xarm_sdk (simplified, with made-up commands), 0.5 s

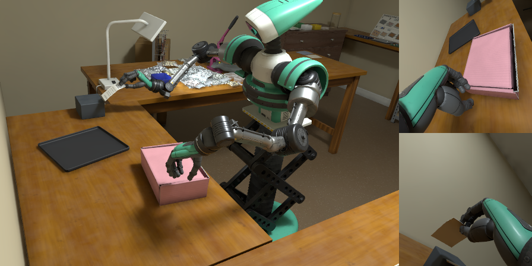R 601 -354 982, 96 -6 -29, 29 1 96, 0, tips 15 43 124, 24 54 125, 6 54 125, -10 42 56, -22 42 51. L 613 354 946, 2 -5 -100, -50 87 -5, 20, tips 15 -29 124, 21 -64 126, 4 -64 126, -12 -65 122, -27 -67 109. Base. Camera 1005 1116 1525, -44 -78 -46, -89 45 8
right.set_servo_cartesian([600.6, -354.0, 982.2, 106.6, 1.6, 86.6])
right.set_gripper_position(0)
right.move_thumb(15.1, 43.1, 123.7)
right.move_index(23.8, 54.0, 125.1)
right.move_middle(6.0, 53.9, 124.7)
right.move_ring(-10.4, 42.5, 55.9)
right.move_little(-21.9, 41.7, 51.1)
left.set_servo_cartesian([612.7, 353.7, 946.3, -176.9, -0.2, -150.2])
left.set_gripper_position(181)
left.move_thumb(14.7, -29.0, 124.4)
left.move_index(21.2, -64.3, 125.5)
left.move_middle(4.3, -64.4, 125.5)
left.move_ring(-12.3, -65.2, 121.5)
left.move_little(-27.3, -67.5, 109.3)
base.move(0.0, 0.0, 0.0)

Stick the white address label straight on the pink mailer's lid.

right.set_servo_cartesian([593.0, -260.7, 983.8, 107.1, 1.4, 85.6])
right.move_thumb(17.0, 54.2, 119.6)
right.move_index(22.4, 48.3, 122.9)
right.move_middle(5.9, 47.4, 122.1)
right.move_ring(-10.7, 42.8, 55.5)
right.move_little(-21.3, 41.3, 51.6)
left.set_servo_cartesian([612.8, 353.7, 946.3, -176.9, -0.1, -150.2])
left.set_gripper_position(184)
left.move_thumb(14.7, -28.7, 124.3)
left.move_index(21.1, -64.4, 125.2)
left.move_middle(4.3, -64.6, 125.7)
left.move_ring(-12.3, -65.0, 121.5)
left.move_little(-27.4, -67.3, 109.3)
